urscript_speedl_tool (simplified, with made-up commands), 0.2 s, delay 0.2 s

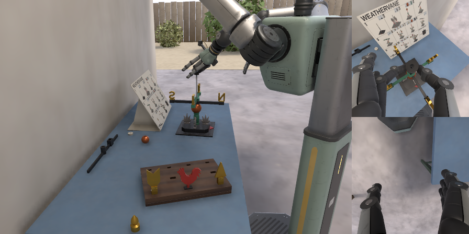R 489 336 1611, 0 100 0, -99 0 16, 126, tips 0 -75 145, 23 74 147, 0 74 147, -23 74 147. L 105 278 1367, -49 73 47, 74 5 67, 19, tips 0 22 144, 23 -79 145, 0 -14 144, -23 -78 145. Base. Camera 609, -1 36 93, 100 2 0

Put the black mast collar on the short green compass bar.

right: speedl(in_tool([0.000, 0.000, 0.000, 0.00, 0.00, 0.00]), a=5)
right: rq_move(0)
right: set_thumb([0.000, 0.000, 0.000])
right: set_index([0.000, 0.000, 0.000])
right: set_middle([0.000, 0.000, 0.000])
right: set_ring([0.000, 0.000, 0.000])
left: speedl(in_tool([-0.014, 0.003, 0.020, 0.00, 0.00, 0.00]), a=5)
left: rq_move(248)
left: set_thumb([0.000, 0.000, 0.000])
left: set_index([0.000, 0.000, 0.000])
left: set_middle([0.000, 0.000, 0.000])
left: set_ring([0.000, 0.000, 0.000])
set_base([0.000, 0.000, 0.00])
